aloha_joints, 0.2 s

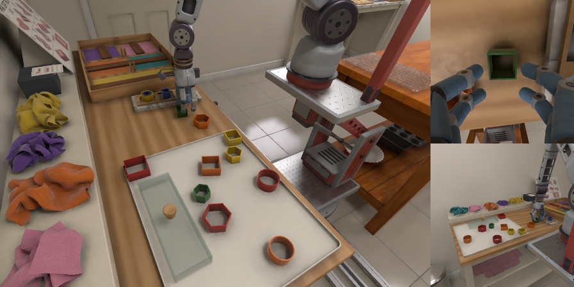R joints 23 40 123 0 17 76, 642 -175 885, 0 0 -100, -16 -99 0, 47, tips 18 -31 146, 18 32 146, -18 31 147, -18 -31 147. Torso joints 504. Base. Camera 914 527 1359, -37 -65 -67, -88 47 4
[0.402, 0.693, 2.154, 0.000, 0.299, 1.329, 0.37, 0.018, -0.031, 0.146, 0.018, 0.032, 0.146, -0.018, 0.031, 0.147, -0.018, -0.031, 0.147, 0.504, 0.000, 0.000, 0.000]

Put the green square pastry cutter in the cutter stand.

[0.401, 0.726, 2.152, 0.002, 0.265, 1.334, 0.37, 0.018, -0.031, 0.146, 0.018, 0.031, 0.146, -0.018, 0.030, 0.146, -0.018, -0.031, 0.146, 0.504, 0.000, 0.000, 0.000]
